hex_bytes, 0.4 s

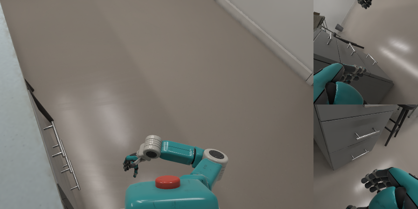R -21 893 367, -6 85 -52, -69 34 64, 36, tips 10 8 82, 14 53 83, 3 54 83, -8 54 80, -19 56 72. L -73 917 144, 0 100 0, 46 0 -89, 63, tips 10 8 81, 14 -69 82, 3 -70 83, -8 -70 80, -19 -69 68. Camera 906, 7 79 61, 100 -8 0

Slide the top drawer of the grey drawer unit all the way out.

973A306FE87FAF5D7B6FD800800800800800800800800800800800800800800800800800800800800800000800800800800800800800800800800800800800800800
